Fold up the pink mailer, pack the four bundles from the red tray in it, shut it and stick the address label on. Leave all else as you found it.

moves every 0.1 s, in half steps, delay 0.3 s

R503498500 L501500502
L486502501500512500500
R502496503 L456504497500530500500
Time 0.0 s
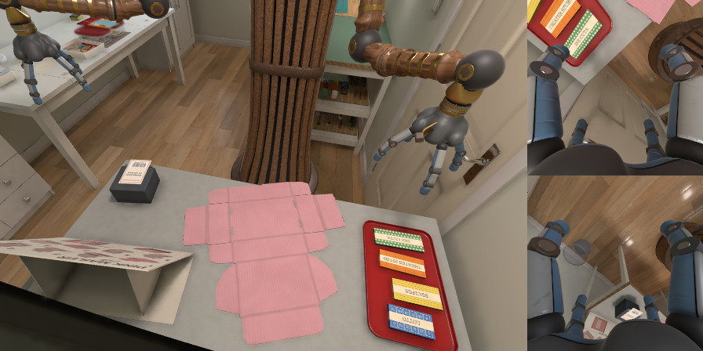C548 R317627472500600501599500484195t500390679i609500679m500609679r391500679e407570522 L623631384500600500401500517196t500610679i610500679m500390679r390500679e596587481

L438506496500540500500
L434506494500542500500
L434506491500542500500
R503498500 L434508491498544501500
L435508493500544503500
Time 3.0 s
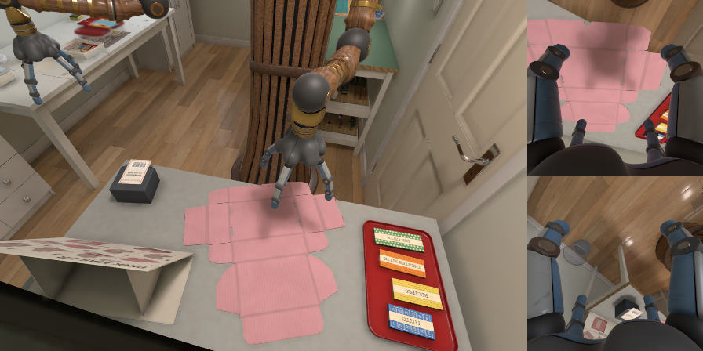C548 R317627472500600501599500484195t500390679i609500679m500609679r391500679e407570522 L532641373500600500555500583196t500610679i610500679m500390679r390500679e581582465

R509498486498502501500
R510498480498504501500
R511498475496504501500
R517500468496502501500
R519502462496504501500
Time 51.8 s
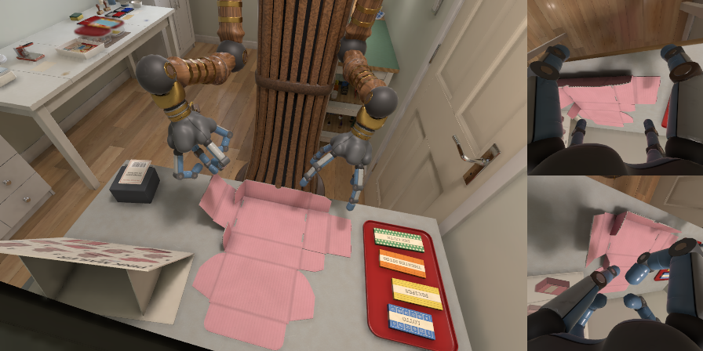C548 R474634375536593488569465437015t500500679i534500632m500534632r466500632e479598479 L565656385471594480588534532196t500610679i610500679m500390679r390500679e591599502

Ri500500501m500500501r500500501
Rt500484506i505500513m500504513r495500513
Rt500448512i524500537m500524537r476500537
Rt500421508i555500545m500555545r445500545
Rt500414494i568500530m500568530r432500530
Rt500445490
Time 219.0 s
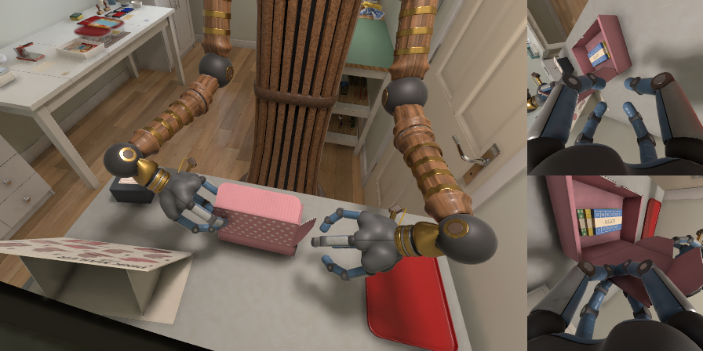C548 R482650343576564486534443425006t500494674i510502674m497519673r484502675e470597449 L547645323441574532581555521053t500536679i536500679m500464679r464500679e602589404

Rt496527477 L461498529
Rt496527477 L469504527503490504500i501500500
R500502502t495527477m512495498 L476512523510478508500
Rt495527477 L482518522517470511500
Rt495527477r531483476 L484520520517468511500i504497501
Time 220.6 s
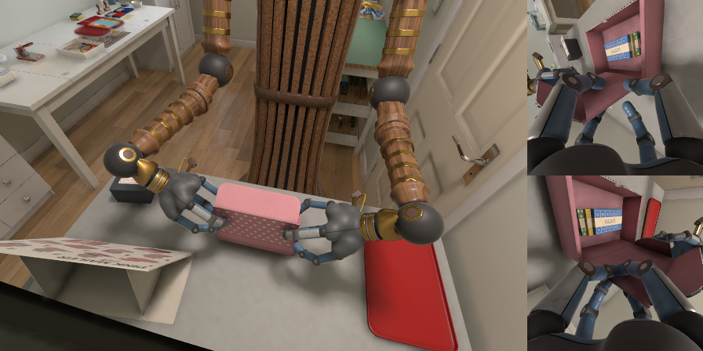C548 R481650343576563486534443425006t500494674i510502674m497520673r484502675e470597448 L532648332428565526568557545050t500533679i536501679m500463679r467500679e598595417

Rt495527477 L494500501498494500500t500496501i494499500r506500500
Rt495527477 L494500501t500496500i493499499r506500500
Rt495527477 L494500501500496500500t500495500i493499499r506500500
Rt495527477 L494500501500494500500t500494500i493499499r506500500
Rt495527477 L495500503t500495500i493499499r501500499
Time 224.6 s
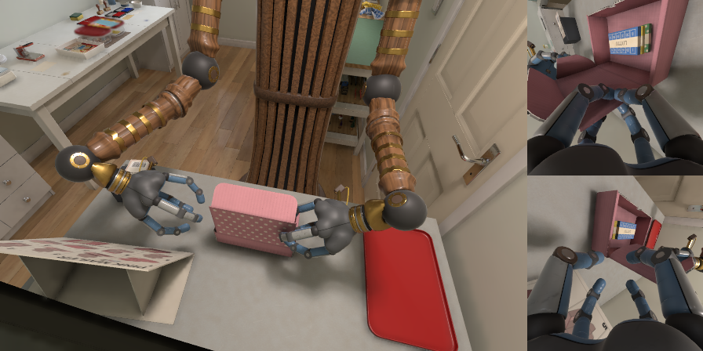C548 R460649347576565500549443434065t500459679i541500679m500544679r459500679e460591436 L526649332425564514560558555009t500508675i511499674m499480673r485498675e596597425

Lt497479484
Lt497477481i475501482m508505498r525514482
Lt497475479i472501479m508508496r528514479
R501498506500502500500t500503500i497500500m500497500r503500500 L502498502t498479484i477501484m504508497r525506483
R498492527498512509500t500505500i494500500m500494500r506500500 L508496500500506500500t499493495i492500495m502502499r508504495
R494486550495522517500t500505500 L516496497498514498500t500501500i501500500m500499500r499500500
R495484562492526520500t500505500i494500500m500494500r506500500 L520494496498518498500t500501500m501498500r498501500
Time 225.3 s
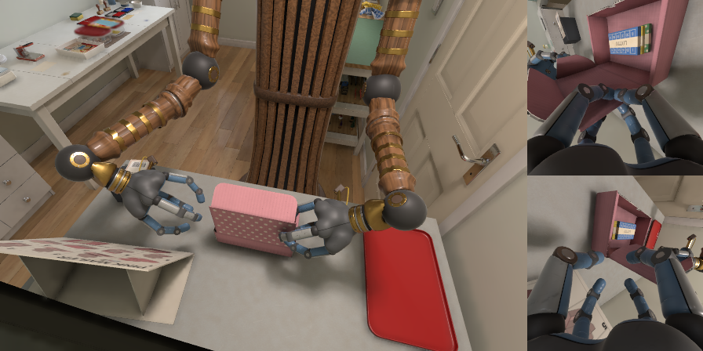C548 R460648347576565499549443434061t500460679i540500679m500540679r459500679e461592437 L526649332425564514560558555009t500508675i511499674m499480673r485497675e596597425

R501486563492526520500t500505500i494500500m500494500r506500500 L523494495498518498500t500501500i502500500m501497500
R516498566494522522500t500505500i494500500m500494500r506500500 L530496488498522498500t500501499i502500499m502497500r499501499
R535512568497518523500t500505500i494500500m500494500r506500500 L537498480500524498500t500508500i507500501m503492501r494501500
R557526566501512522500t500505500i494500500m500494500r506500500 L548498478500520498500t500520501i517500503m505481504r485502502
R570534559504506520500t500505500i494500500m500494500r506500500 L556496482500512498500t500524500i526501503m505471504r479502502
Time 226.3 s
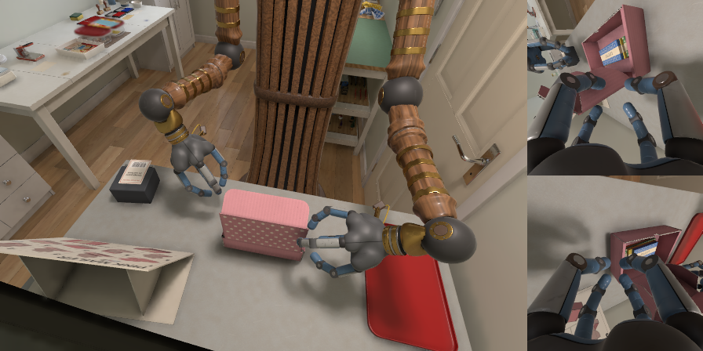C548 R475655375543588479547458422027t500476679i523500680m500523680r477500680e477600489 L546645326434569530574555538075t500540678i542500678m501446678r460500678e602591409

R506504501t500505500i495500500m500495500r505500500 L491424504493480469500m500506500
Rt500506500i494500500m500494500r506500500 L486424503493482469500m500505500
Rt500506500i494500500m500494500r506500500 L479430506495484468500m500505500
Rt500506500i494500500m500494500r506500500 L456444513497488466500m500505500
Rt500506499i493500499m500493499r507500499 L431460521501492465500e491482455
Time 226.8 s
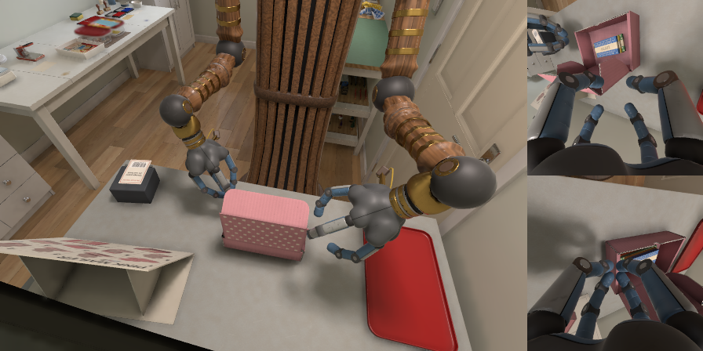C548 R480659375541589479548460422010t500484679i514500679m500514679r485500679e478600490 L546626325452587514580536548067t500541679i541500679m500454679r459500679e599593414

Rt500507499 L410478527504496469500e501472436
Rt500509495i486500492m500486492r514500492 L400496531506500470500e498464425
Rt500520488i471500481m500470481r529500481 L395504534506504472500e484454415
Rt500529479i458500467m500457467r542500467 L395504534506504472500e465446413
Rt500532477i455500462m500454462r545500463 L393506535509504474500e443440416
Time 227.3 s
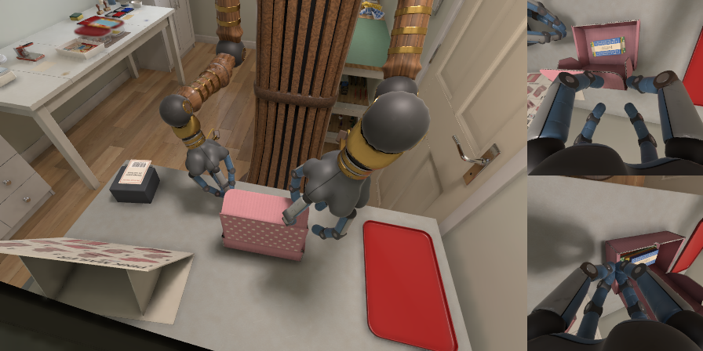C548 R480659374541589479548460422002t500489681i511500681m500511681r489500681e478600490 L527618331481597512584509554063t500541679i541500679m500459679r459500679e597588401

Rt500531477 L398506532507502476500e431440427
L437502519503502487500
L479498508
L501498504
hold
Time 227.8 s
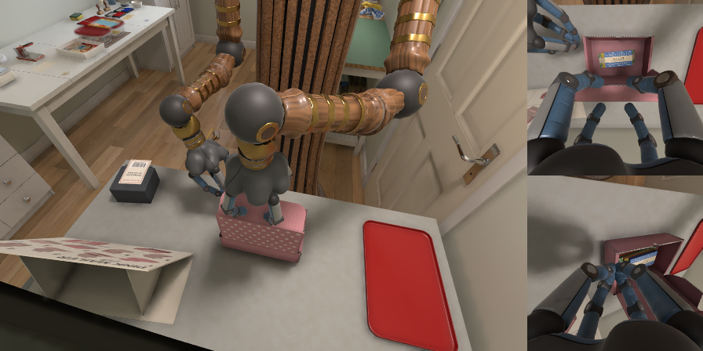C548 R480659374541589479548460422000t500491679i509500680m500509680r491500680e478600491 L503620338506598518584485552062t500541679i541500679m500459679r459500679e584574382

hold
L500498502500500500500
hold
R500500500
L502498502
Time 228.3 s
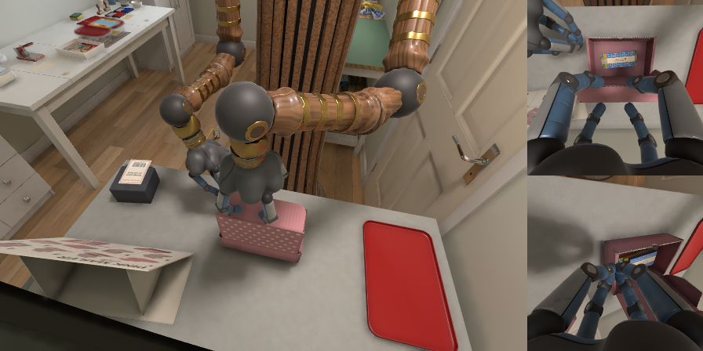C548 R480659375541589479548460422000t500491679i509500680m500509680r491500680e478600491 L503620338504598519585486552062t500541679i541500679m500459679r459500679e584574382

hold
hold
hold
R512506491 L509504492e509488484
R523512481 L514506481502500500500e519478472
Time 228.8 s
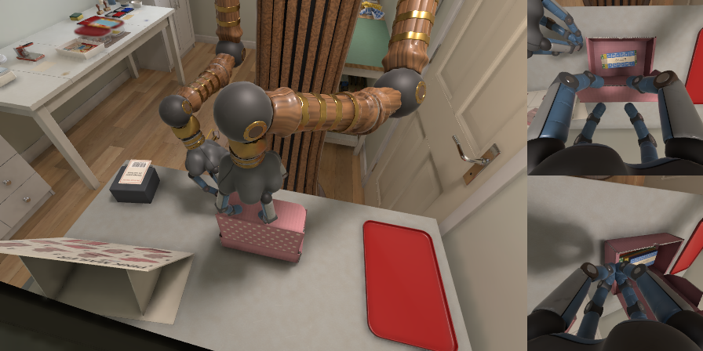C548 R480659374541589479548460422000t500491679i509500680m500509680r491500680e478600490 L502620338505598519585486552062t500541679i541500679m500459679r459500679e584574382

R523518481 L517508476e520474469
R516520488 L518508478e521474471
R509518496 L515514485e521478475
R504514499 L511520492502498502500e516482480
R502510502 L506526501e509492492
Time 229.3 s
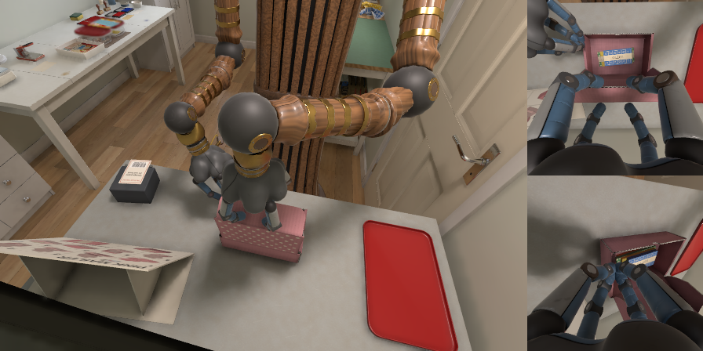C548 R484663371541589480548460422000t500491679i509500680m500509680r491500680e477601488 L505622333505598520585485551062t500541679i541500679m500459679r459500679e588569376

L501528504500500500500
L500530510496502501500t500499500
L504532518492502502500
L510534539484500503500
L515536560477500505500t500499500m497495503r495496503
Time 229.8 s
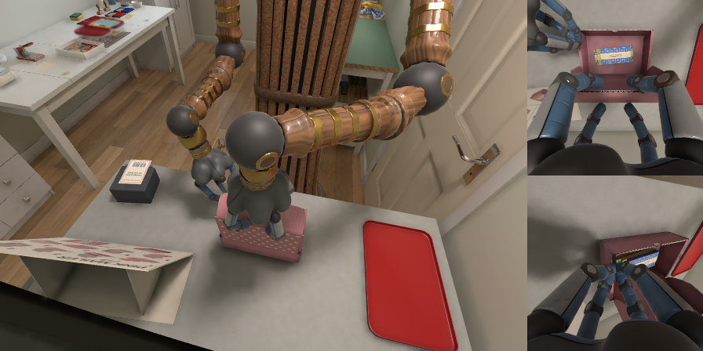C548 R484664370541589479548460422000t500492679i509501680m500510680r491501680e477600487 L507627332504598518584487552060t500542679i541500679m501462677r461502678e591568375

L517542570473500506500m495493504r493495504
L516548568475500505500m494492505r491494505e545562587
L515554562477500505500t500499500m493491506r490493506e539556588
L513560552477502505500m492489507r488492507e535552591
L511564545478500503500m492487507r486492507e531544590
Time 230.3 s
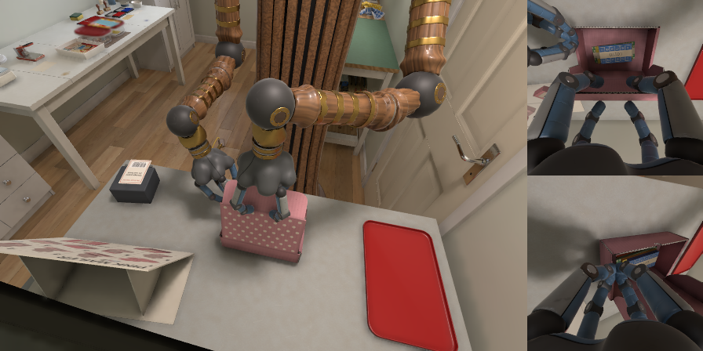C548 R484664370541589479548459422000t500492679i509501680m500510680r491501680e477600487 L510630345498600493584505553057t500541679i541500679m506465675r465505675e603582392

L510564537480500502500m491485508r484491508e534526566
L505538525486500503500m497498501r488494506e531508530
Ri456499463 L502516512m501505498r488495505
Li499498500m502506497
Lt500501500i499498500r492499503
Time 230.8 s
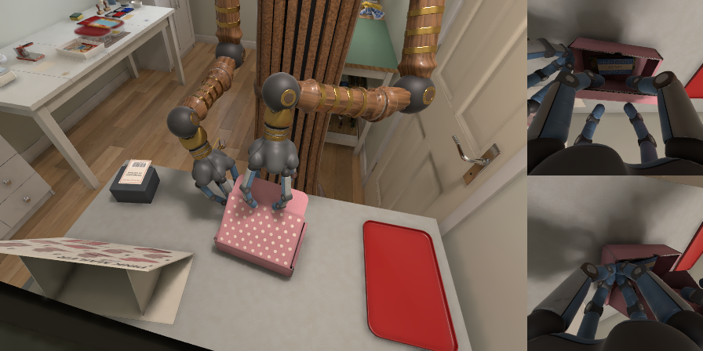C548 R485664370541589479548459422000t500492679i509501680m500510680r491501680e477601487 L512641356494595471584521550068t500540679i541502679m498453682r458497680e613591411

Lr493500502
R499506504 Lt500506500i506498500m501495500r488501501
R499508504 L500504498t500511500i513498500m500489500r481502500
R498510502 L501504496t500515500i521498499m500484500r474503499
R498512502 L501502496t500517500i523499499m500483500r469503498
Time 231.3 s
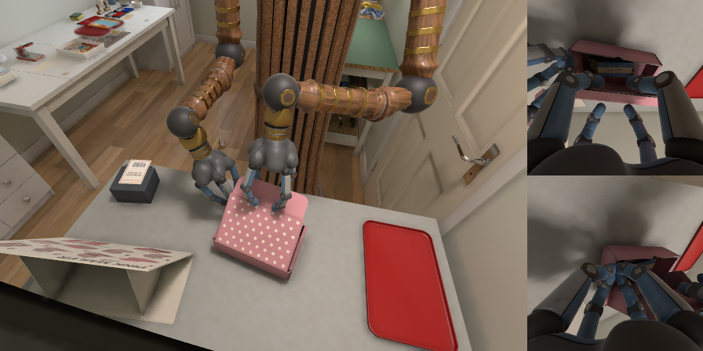C548 R485664370541589479548459422000t500492679i509501680m499510680r491501680e477601487 L512641357494595471584521550065t500542679i542500679m500458679r456495681e613591411

Lt500517500i518501500m500482500r473504496
L500498500t500517500i514501500m500483499r475504495
L502498500508506498500r484504496
L504494501517512494500r493504498
L506492501523516493500m500497500r501503500
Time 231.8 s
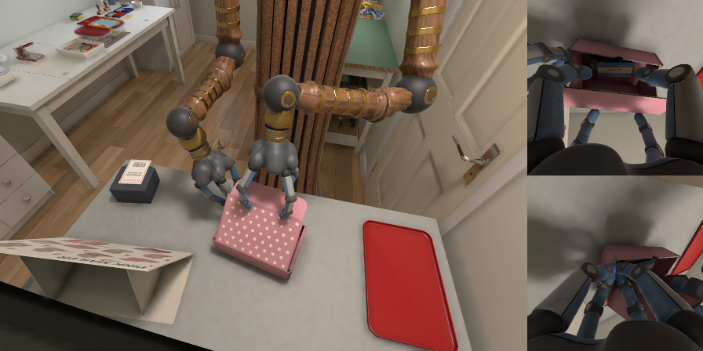C548 R485664370541589479548459422000t500492679i509501680m499510680r491501680e477601487 L512641356494596471584521550115t500568679i570499679m500433679r415498677e613591411

L504492501527518492500r511501502
L504492497527514490500r516499503
L499492496529508490500r514498503
L496490493530504490500m502501501r509498502
L494492491530502490500m502501500r507499501
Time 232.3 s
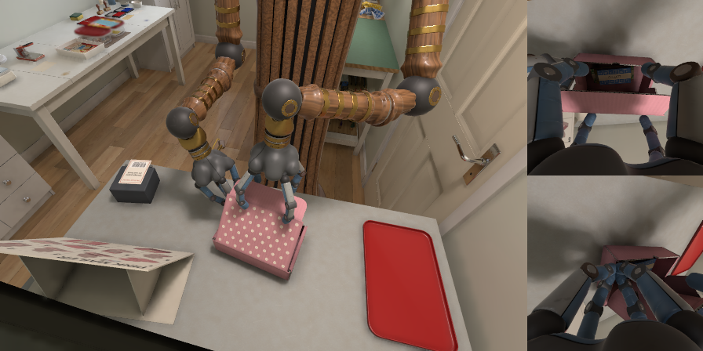C548 R485664370541589479548459422000t500492679i509501680m499510680r491501680e477601486 L514640356498600492591505541129t500574679i574500678m498426679r417502677e609587402

L496494491529502490500m501500500r506500501e466460438
L496494491529500490500e471452430
L498494492521500492500m499500500r505500500e479462449
Le490484480
L500498502
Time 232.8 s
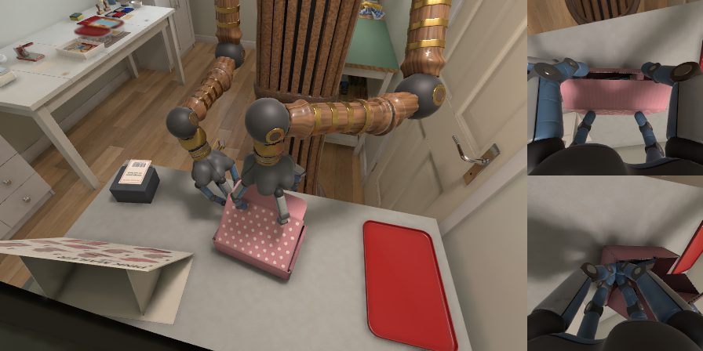C548 R485664370541589479548459422000t500492679i509501680m499510680r491501680e477601487 L513637355508598520591484538128t500574679i574500678m501426679r426500679e600577385

L501500504500498502500
Lt500499500i499500501m500501500r503501500
R499512504500502500500 L499502496506502499500t500494500i493500501m500507500r507501500e494484481
R499512504497506496500 L496504489513504495500t500488500i488500500m500512500r512501500e483464457
R499512504496508493500 L493504487511504496500t500488500i488500500m500512500r512500500e483462457
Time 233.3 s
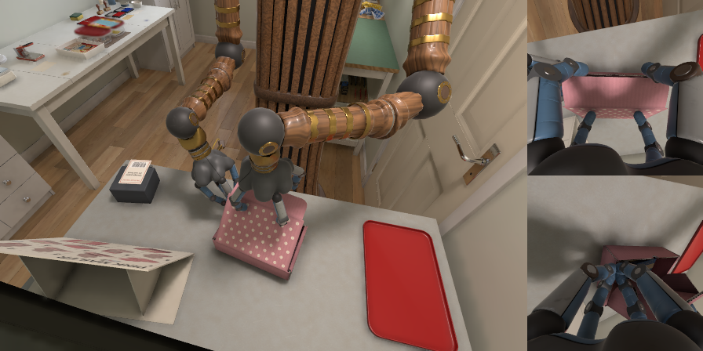C548 R485664370541589479548459422000t500492679i509501680m499510680r491501680e477601487 L513637354510597524591482537128t500574679i574500679m500426679r427499679e599576383

R499514504496508493500 L494502491t500488500i488500500m500512500r512500500e490474471
R499514504496508493500 L496502493t500488500i488500500m500512500r512500500e496482480
R499514504496510493500 L496502491t500487500i488500500m500512500r512500500e496482482
R501512504498510492500 L498504490t500487500i487500500m500513500r513500500e495486487
R501512504498510492500 L498504490t500492500i488500500m500513500r513500500e494492491
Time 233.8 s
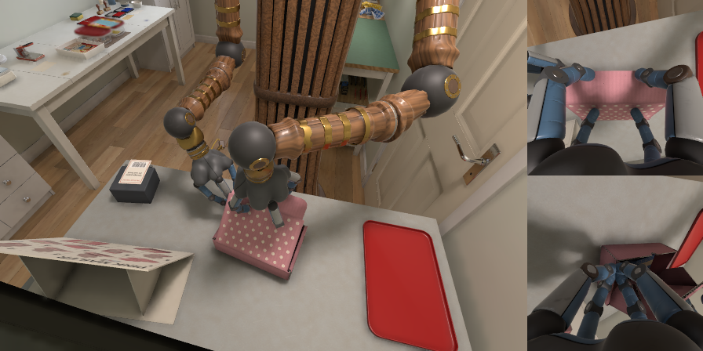C548 R484664370546585474540454421000t500492679i509501680m499510680r491501680e478601489 L511638351513595530591477533095t500556679i557500679m500442679r443500679e596568375

R500512502496508493500 L499506496491498504500t500494500i494500500m500506500r506500500e513506505
R502512502496508493500 L503508505476500511500t500496500i495500500m500506500r506500500
R505512503497506495500 L506510511466500515500t500495498i494500498m500506498r506500498
Ri456499463 L507510513464500516500t500499500i498500500m500503500r502500500
L506510511466500515500i498500500m500501500r502500500
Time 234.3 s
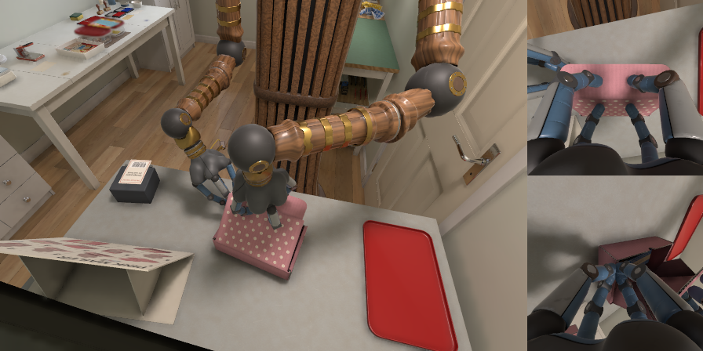C548 R484665370552580468529449419000t500492679i509501680m500510680r491500680e478600492 L510640349509597521592483535066t500542679i543500679m500456679r456500679e600569375

L506512509466500515500e551524538
L506514507466500513500r501500500
L506516509466500513500r499500500
L504516507464500514500r499500500
L504516507464498516500i499500500
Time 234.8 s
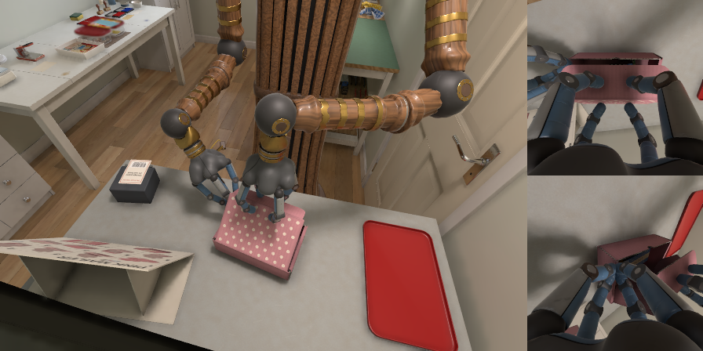C548 R484665370552579467528448419000t500492679i509501680m499510680r491500680e478600493 L511643351495599489593509537062t500541679i541500679m500459679r460500679e615576386

L503514505476500511500
hold
hold
Li500499500
hold
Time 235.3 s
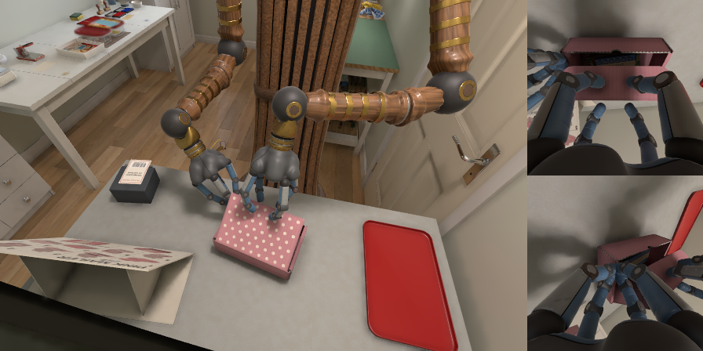C548 R484665370552579467528448419000t500492679i509501680m499510680r491500680e478600492 L512646352485593466591527532062t500541679i540501679m500459679r459500679e624580396

L502502498498498498500
L502508502496498501500
L506520507494500501500i501498501
L508526509492500502500
L508528509489500504500
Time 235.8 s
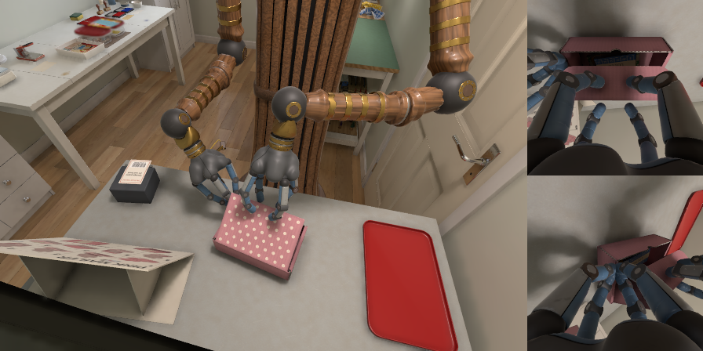C548 R484665370552579467528448419000t500492679i509501680m499510680r491500680e478600492 L511646352485592465591527532062t500541679i540501678m500459679r459500679e624581396

L508528509483500508500i501498500
L506528511475500509500
L506528511473498510500i500498500
L504528511477498509500i499498500
L504526509481500508500
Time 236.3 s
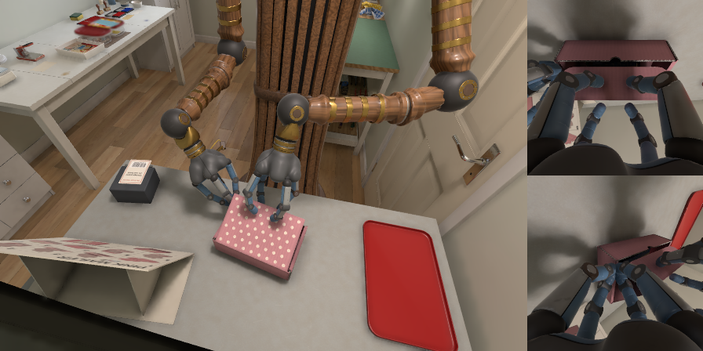C548 R484665370552579467528448419000t500492679i509501680m499510680r491500680e478600492 L513653355479586453589536527062t500541679i542500679m500459679r459500679e630582401

L504524509485500507500
L503516505491500504500
Li498498501
Lr501501500
Li498498500
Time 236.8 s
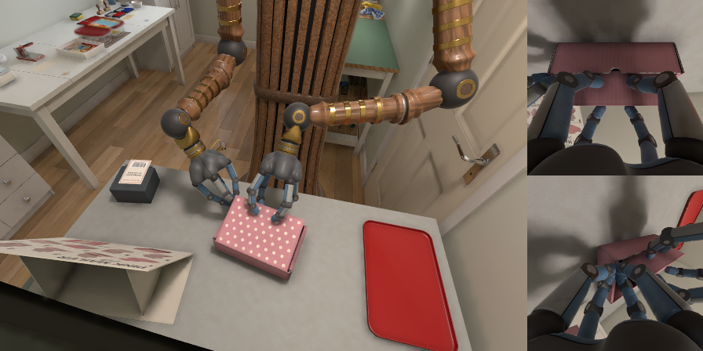C548 R484665370552579467528448419000t500492679i509501680m499510680r491500680e478600492 L514659357474576440586546521063t500541679i542500679m499459679r458500679e633583406

Lm501501500
R502506502t500526481i461499468m501460467r539500468 L502502502505498497500
R500496502t500508492i482499485m501482485r518500485 L503502505519498492500r501500499
R491482506501502504500t500487500i509499496m501508496r492500496 L503502505530500488500
R474466512503502505500t500482500i518500499m500518499r482500499 L504502507532500485500m501502499r502501499
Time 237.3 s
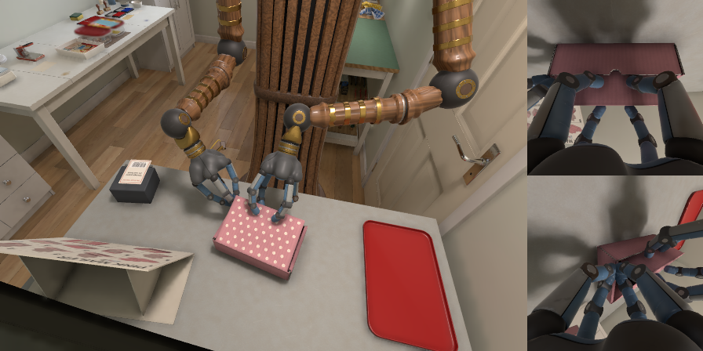C548 R484665370552579467528448419000t500492679i509501680m499510680r490500680e478600492 L514659357475577441587545522063t500541679i542500680m499458679r458499679e633583406

R458460525505510503500i517500501 L502502508532500485500i499501500
R449460539504522497500t500491501 L500502508532500485500i500502500
R445464548502532489500m500505501 L499504506532500485500r501501500
R444468553503540483500 L499506504532500487500i501501500m502502499
R444468555502542481500 L500510502532500487500r500501500
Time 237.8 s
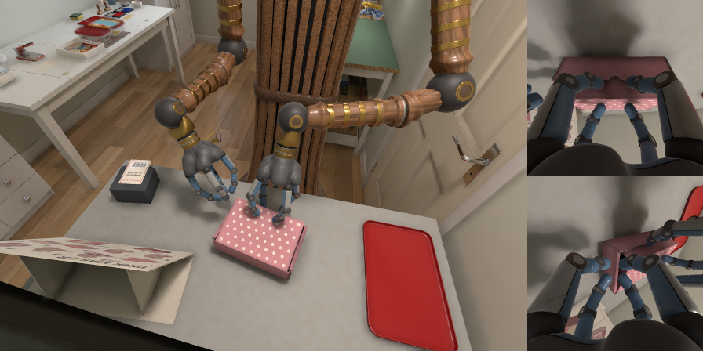C548 R476657374548581465521451416033t500473679i526500678m500526679r474500678e480600497 L515660359485593465591526532063t500541679i540499679m499459679r459500679e627583401

R448468554502542479500 L500512502532500485500
R452466553502544479500 L500516502526500488500m500500501
R454466553502544479500 L500518502515500495500m499499501
R452466553502544481500e530480545 L502514502508500498500
R448466556502542481500e513478552
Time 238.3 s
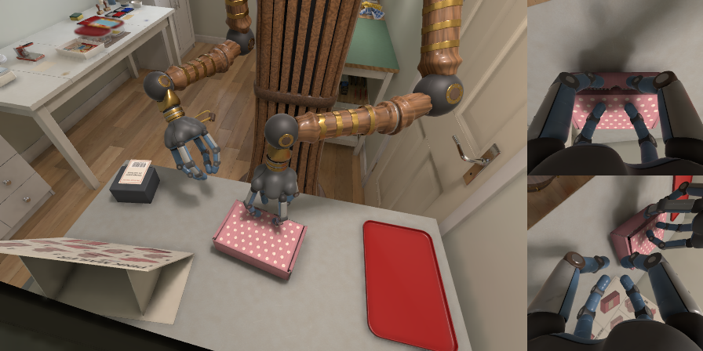C548 R461647388544574449479453414036t500472679i528500679m500528679r472500679e488596511 L515664360498600493593505537061t500541679i541500679m501460678r459500679e616582395

R441470557498542480500e502476559 Lr500499501
R431478561494540481500e499472562
R425492561487532484500e499476551
R420508556480520490500e501488524
R417524550474510495500
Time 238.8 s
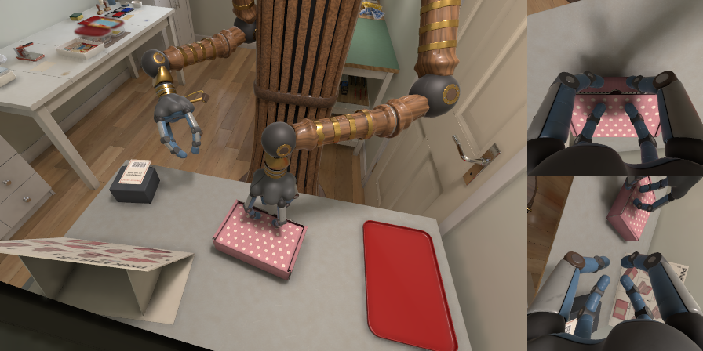C548 R445639402533567433440461431036t500472679i528500679m500528679r472500679e491589527 L515665360498600497593503537062t500541679i541500679m500459679r460500679e614582395

R415534544471504500500 Lm499499500
R415540544470502502500 Lr499500500
R411542545470502502500
R412542547472500502500 L500504502
R411540545472500502500
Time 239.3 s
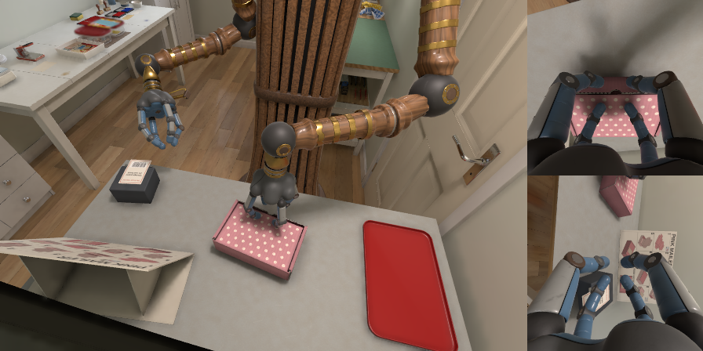C548 R422645415529547417432450447036t500472679i528500679m500528679r472500679e489590525 L515665360498600497593503537062t500541679i541500679m500459679r460500679e614582395

R428536536476500501500 Lm500499501r499499501
R454534522480502502500
R471536516484502501500
R478534513486500501500
R489528506490498502500 Lm501498501
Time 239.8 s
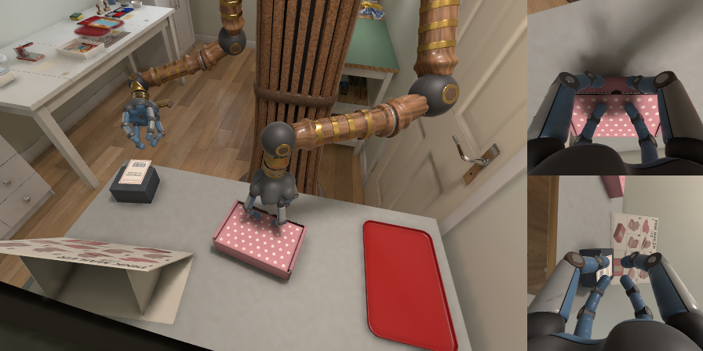C548 R401655425528524407432437463036t500472679i528500679m500528679r472500679e476598505 L515665360498600496593503537061t500541679i541500679m499460678r459501678e614582395

R498524500494498501500
R502522500496500501500e481500486
R504520499496500499500e480498500 Lm501497501r499498501
R504520501496500499500e478496511
R502520500494500501500
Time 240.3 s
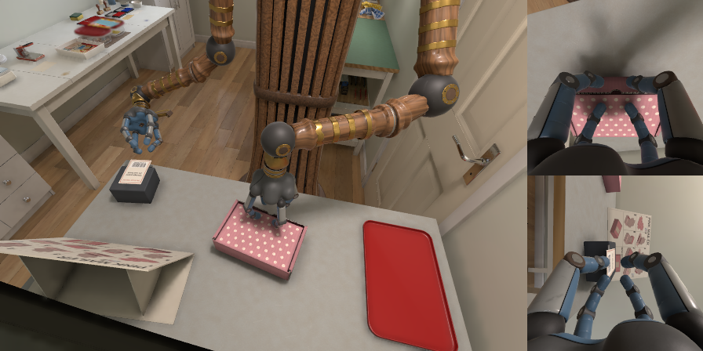C548 R398662426528514405432433470036t500472679i528500679m500528679r472500679e467600493 L515665360498600497593503537061t500541679i541500679m500460679r459501679e614582395

R498516502
R498506502498500500500
R502500502 Lr499498501
hold
hold
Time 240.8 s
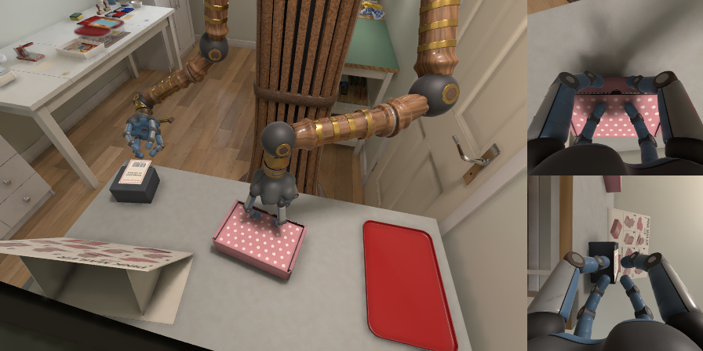C548 R398666426529509405432432473036t500472679i528500679m500528679r472500679e461598497 L515665360498600496593503537062t500541679i541500679m500460679r459500679e614582395

hold
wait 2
R503498504 Lm501497502
hold
hold
Lm501496501r498498501
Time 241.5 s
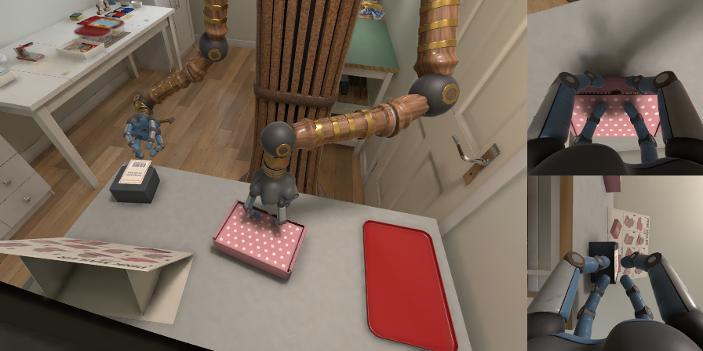C548 R398666426529510405432432473036t500472679i528500679m500528679r472500679e462598496 L515665360499600496593503537062t500541679i541500679m500460679r460500679e614582395

L502500502t500496500i496500500m501502501r502499501
L500476502t500494500i494500500m500505500r505499500
L493450504t500494500m500506500r506500500
L466444511501498506500t500494499i494500499m500507499r507501499
L434458524503494514500t500494500i494500500m500506500r506501500e471504496
L405476536504492520500t500495500i495500500m500506500r506500500e456512505
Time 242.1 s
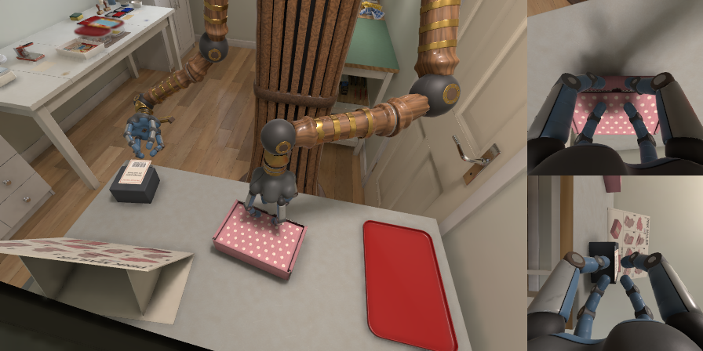C548 R398666426529510405432432473036t500472679i528500679m500528679r472500679e462598496 L514660360498600497593503537053t500535679i536500679m500463679r463499679e614582394

L391488543505492523500t500495500i495500500m500506500r505500500e448518517
L385492547505492525500t500495500i494500500m500506500r506500500e445518522
L385492547504492528500t500495500i494500500m500506500r506500500e447516521
L383492547504490528500t500495500i494500500m500506500r506500500e447512519
L383494545504490528500t500495500i494500500m500506500r506500500e444510518
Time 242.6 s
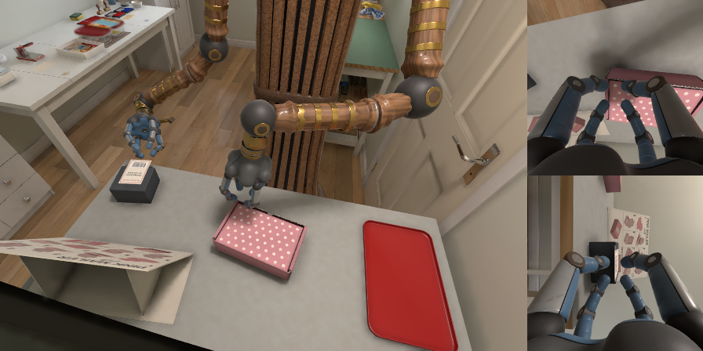C548 R398666426529510405432432473036t500472679i528500679m500528679r472500679e462599496 L488653370481598501589516544035t500527679i528500679m500472679r472500679e602585396

L384496543504492528500t500495500i494500500m500506500r506500500e446508517
L386498542504492528500t500495500i494500499m500507499r506500499e448506517
L387498544504490528500t500495500i494500499m500507499r507500499e448502515
L386498542504490530500t500495500i494500500m500506500r506500500e446500513
L386498542504492530500t500495500i495500500m500505500r505500500e443498512
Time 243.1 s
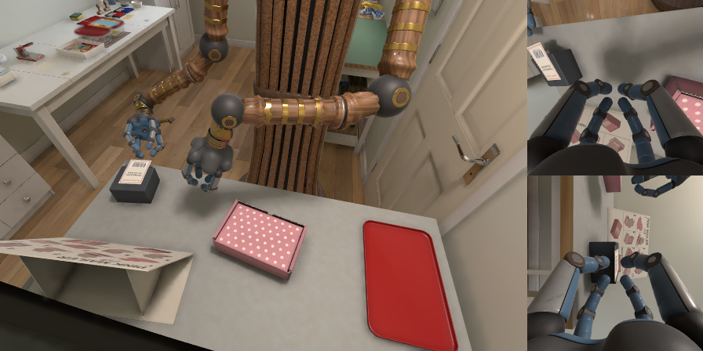C548 R398666426529510405432432473036t500472679i528500679m500528679r472500679e462599496 L455652382460591503579533552019t500519679i520500679m500481680r480500679e585586399

R502496498 L390500540504492528500t500494500i495500500m500506500r506500500e439494511
R501498484 L407510532500492520500t500494499i494500499m500506499r506500499e438488507
R502502469 L426522520499496513500t500494499i494500499m500507499r506500499
R503504465 L440532508500498508500t500494499i493500499r507500499
R501502467 L454536504t500495497i493500496m500508496r507500496
